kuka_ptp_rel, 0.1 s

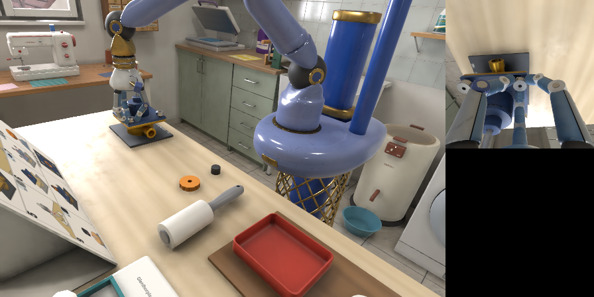R joints 26 39 -12 84 9 58 -6, 500 -297 86, 0 0 -100, 82 -57 0, 22, tips 0 -18 147, 16 10 147, -17 10 147. Torso joints 558. Base. Camera 801 448 410, -60 -64 -48, -75 65 6

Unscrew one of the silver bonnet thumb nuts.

PTP_REL {A1 1.72, A2 -0.08, A3 2.61, A4 -0.11, A5 -1.99, A6 -0.04, A7 -10.02}
GRIP(4.2)
SET_thumb({thumb_x 0.0, thumb_y 4.7, thumb_z -1.7})
SET_index({index_x -6.0, index_y -3.8, index_z -3.7})
SET_middle({middle_x 6.1, middle_y -3.7, middle_z -3.0})
